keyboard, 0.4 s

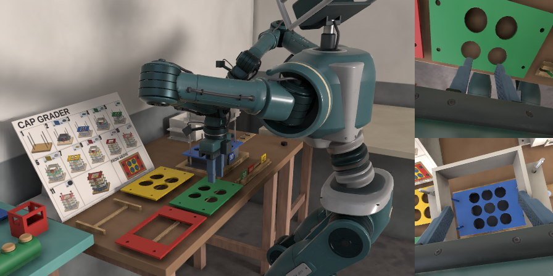R 26 377 1418, -49 82 28, 50 0 87, 104. L 21 500 1126, 0 100 0, 50 0 87, 37. Base. Camera 584, 0 32 95, 100 0 0

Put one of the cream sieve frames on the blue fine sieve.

R> f75 z3
